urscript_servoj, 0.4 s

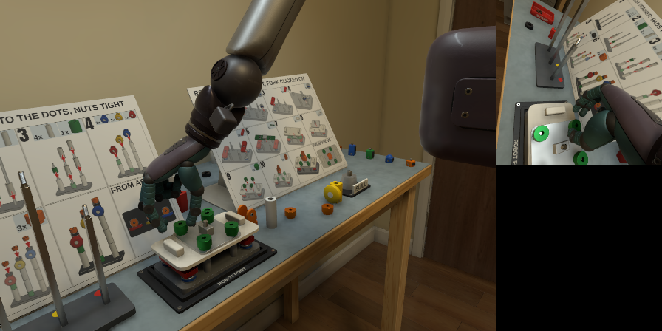R joints 21 66 36 108 -3 -8 -61, 492 163 84, -1 0 -100, 59 81 -1, 29, tips 15 25 124, 24 68 126, 6 68 126, -10 40 66, -21 39 60. Torso joints 876. Base. Camera 54 396 329, 71 -63 -31, -68 -73 -6
servoj([0.3662, 1.1508, 0.6209, 1.8905, -0.0540, -0.1333, -1.0588])
rq_move(179)
set_thumb([0.015, 0.025, 0.124])
set_index([0.024, 0.068, 0.126])
set_middle([0.006, 0.068, 0.126])
set_ring([-0.010, 0.040, 0.066])
set_little([-0.021, 0.039, 0.060])
set_torso([0.876])
set_base([0.000, 0.000, 0.0000])

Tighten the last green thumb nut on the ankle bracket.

servoj([0.4336, 1.3936, 0.8733, 1.4489, -0.4160, 0.8636, -1.7588])
rq_move(178)
set_index([0.024, 0.069, 0.125])
set_base([0.000, 0.000, -0.0001])
